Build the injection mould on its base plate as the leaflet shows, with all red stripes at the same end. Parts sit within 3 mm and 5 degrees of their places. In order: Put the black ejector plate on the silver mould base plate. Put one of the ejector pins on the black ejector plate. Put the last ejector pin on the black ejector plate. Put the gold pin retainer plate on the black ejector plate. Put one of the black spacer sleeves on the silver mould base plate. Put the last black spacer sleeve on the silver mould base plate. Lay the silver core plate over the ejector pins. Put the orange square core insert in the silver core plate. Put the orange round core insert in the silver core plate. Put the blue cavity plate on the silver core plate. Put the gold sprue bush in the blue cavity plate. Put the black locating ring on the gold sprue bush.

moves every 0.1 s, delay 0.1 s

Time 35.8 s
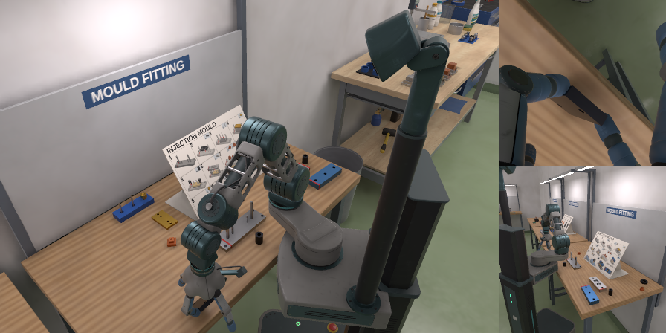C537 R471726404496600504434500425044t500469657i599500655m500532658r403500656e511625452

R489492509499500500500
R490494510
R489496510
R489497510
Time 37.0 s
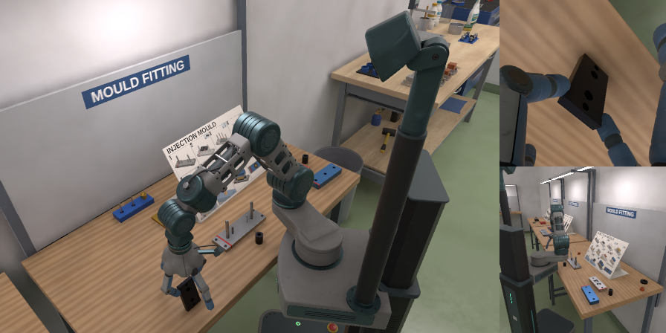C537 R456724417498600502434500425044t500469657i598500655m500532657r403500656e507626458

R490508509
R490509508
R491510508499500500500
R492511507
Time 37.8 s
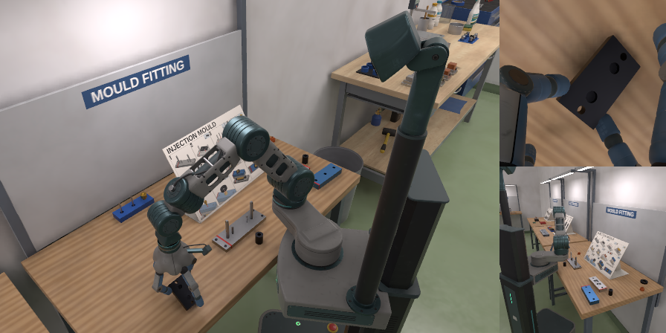C537 R449733424500600501434500425044t500469657i598500655m500532657r403500656e500631459

R495512504
R496512503499500500500
R497510503
R498508503
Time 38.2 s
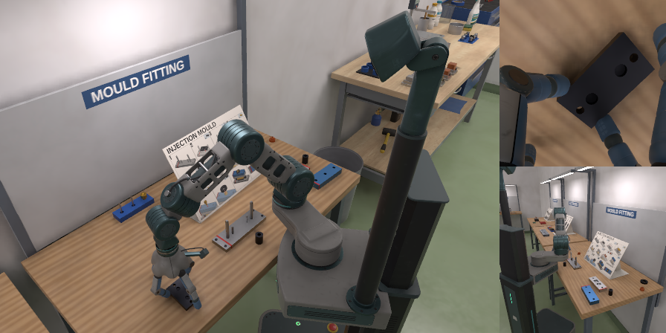C537 R447738426500600500434500425044t500469657i598500655m500532657r403500656e497633458

R499505501
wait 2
R500500500t500511496m500482493
Rt500504499m500494498
Rt500499500m500501500
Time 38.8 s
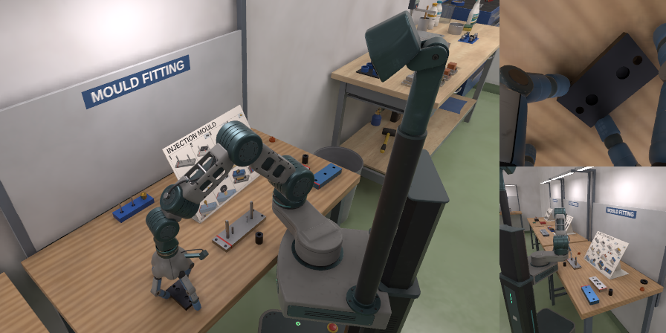C537 R447740426500600500434500425044t500469657i598500655m500532657r403500656e496633458

Rt500497500m500503500
Rt500495500m500505500
Rt500490500i512500494m500509500r487500493
Rt500492500i518500489r482500489
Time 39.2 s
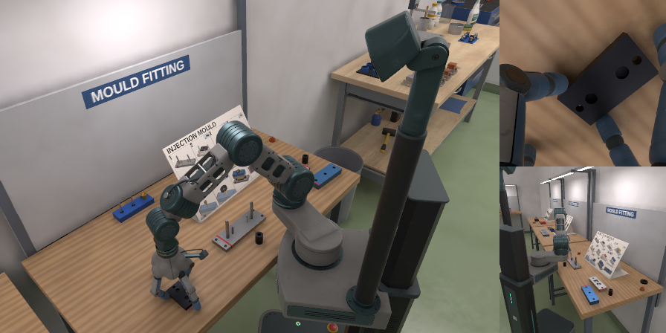C537 R447740426500600500434500425053t500464657i598500655m500536658r403500656e497633458

Rt500494500i515500491m500504500r482500488
Rt500498500i513500491r486500490
Rt500501500i509500493r491500493
Ri508500493r493500495
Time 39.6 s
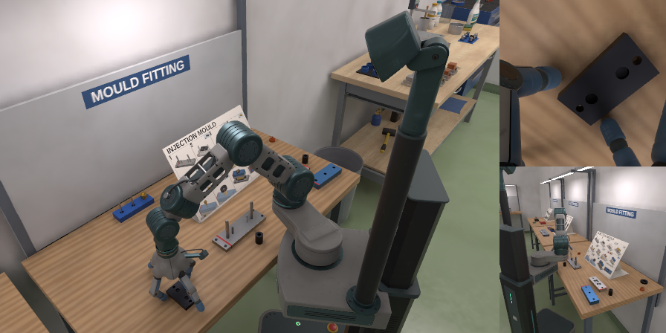C537 R447740426500600500434500425065t500457657i617500644m500542658r382500643e497633458

Rr495500496
hold
R500499500
R500492500
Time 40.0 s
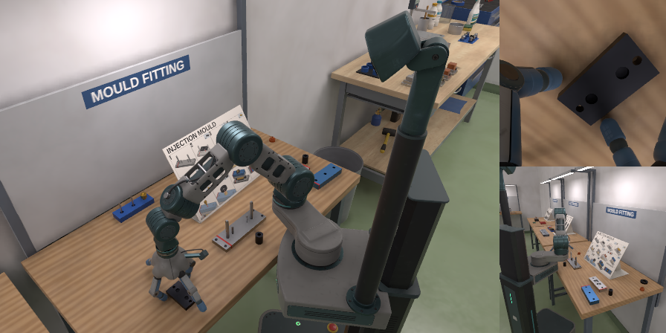C537 R447740426500600500434500425064t500459657i623500638m500542658r376500638e497633458

R500482500
R500472500
R500466500
R500469500
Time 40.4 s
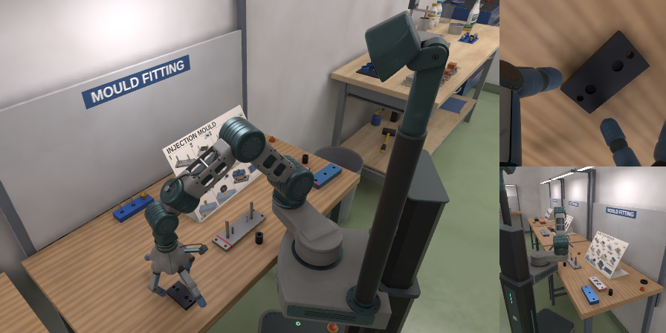C537 R447730426500600500434499425064t500459657i624500638m500542658r376500638e500629461

R500477500
R500488500
hold
hold
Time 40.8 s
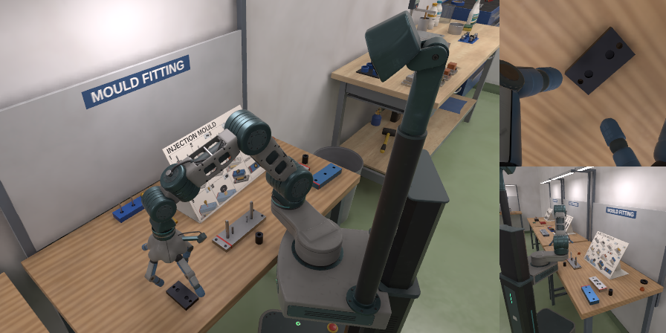C537 R447722426500600500434500425064t500459657i624500638m500542658r376500638e502627462

hold
Rt500497501i499500501m500502501r502500501
Rt500485504i492500507m500515504r508500507
Rt500468504i481500514m500533504r519500514
Rt500459500i474500516m500544499r525500516
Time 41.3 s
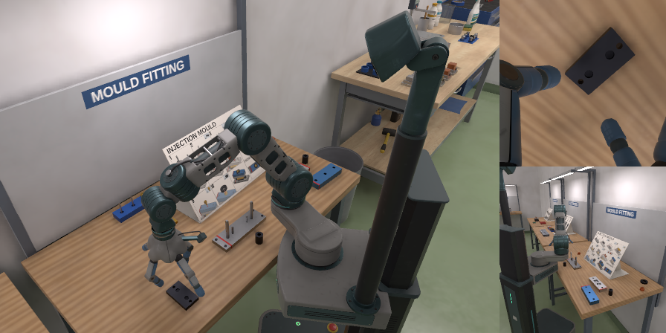C537 R447722426500600500434500425083t500448660i619500642m500550660r381500642e502627462

Rt500465496i478500513m500537496r523500513
hold
Ri494500503
hold
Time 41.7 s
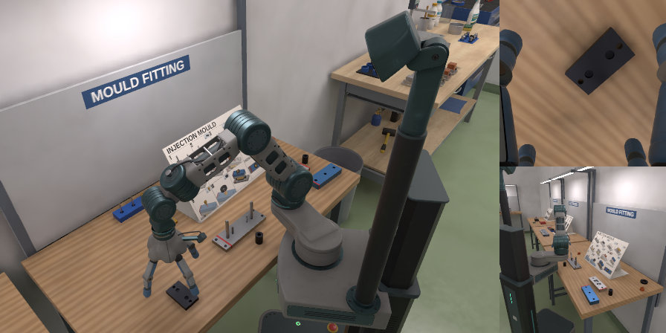C537 R447722426500600500434500425160t500408658i595500657m500592658r405500657e502627462

hold
Rt500511500i488500500m500489500r512500500
Ri488500500
Rt500510499i489500499m500490499r510500499
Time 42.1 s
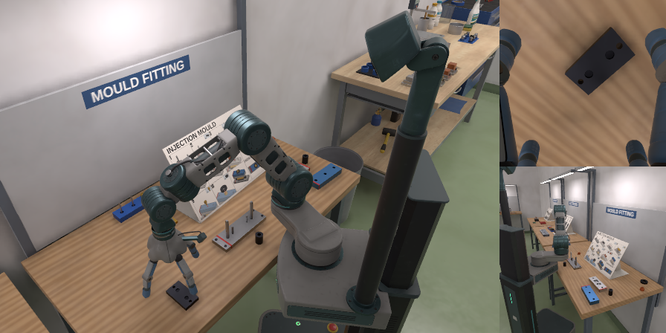C537 R447722426500600500434500425149t500416658i585500658m500585658r415500658e502627462

Rt500510499i490500499m500491499r510500499
Rt500511500i489500500m500490500r511500500
Rt500512500i488500500m500489500r512500500
Rt500512500i488500500m500489500r512500500
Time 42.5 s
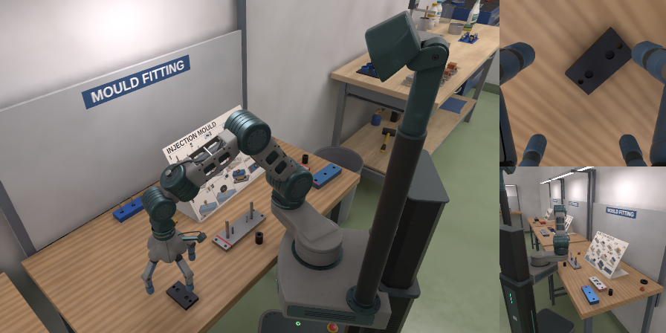C537 R447722426500600500434500425125t500429658i572500658m500573658r428500658e502627462

Rt500512500i488500500m500489500r511500500
Rt500505500i488500500m500489500r512500500
Rt500505500i495500500m500490500r505500500
Rt500504500i495500500m500496500r505500500
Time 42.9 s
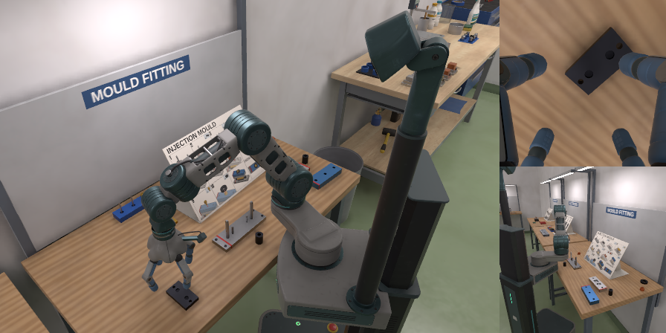C537 R447722426500600500434500425101t500440657i559500658m500560658r440500658e502627462

Rt500501500i499500500r501500500
Rt500504499i491500499m500493499r508500499
Rt500501500i499500500m500499500r501500500
Rt500506499i492500499m500492499r508500499
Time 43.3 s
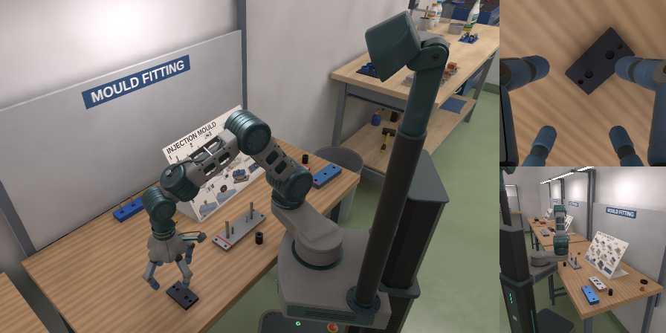C537 R447722426500600500434500425092t500444657i554500657m500556657r445500657e502627462

Rt500500501i502500500m500501500r499500500
Rr498500500
hold
Rt500499500
